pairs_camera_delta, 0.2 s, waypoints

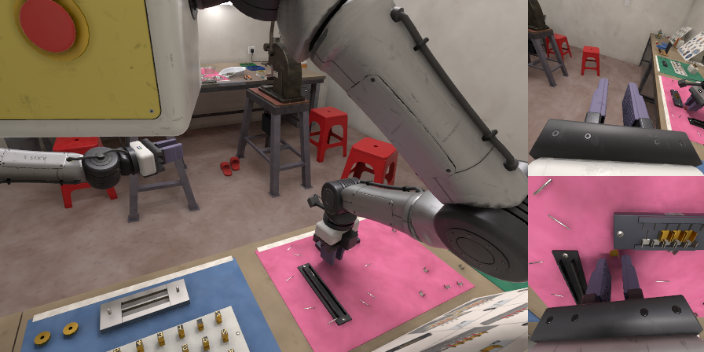R 166 192 723, -3 86 51, 81 -28 52, 18. L -230 -69 761, 77 -30 56, 64 41 -65, 24. Base. Camera 554, 3 -86 -51

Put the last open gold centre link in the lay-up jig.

R: position x=+0 y=+5 z=+3 | L: position x=+0 y=+0 z=+0 | base forward=+0 left=+0 turn_left=+0.0
